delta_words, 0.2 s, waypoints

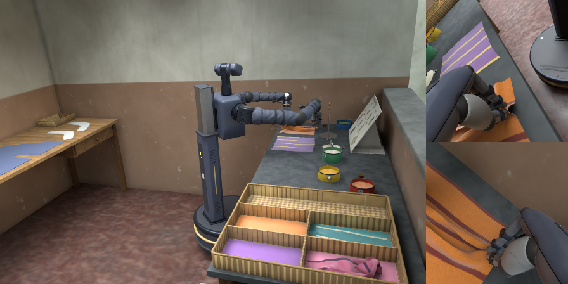R 677 812 2396, 0 100 1, 31 -1 95, 0, tips 15 34 123, 20 42 122, 5 44 125, -12 47 121, -28 49 109. L 469 810 2452, -1 100 -2, 32 2 95, 0, tips 14 -33 125, 21 -47 124, 3 -48 126, -13 -47 122, -27 -49 109. Base. Camera 1630, -3 34 94, 100 8 0

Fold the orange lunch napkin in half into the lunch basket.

R up 7 open 1t501509497i500498499m500498499r500501500l500501500 L up 8t502481494i500507497m501505497r500499500l500499500 B500500500
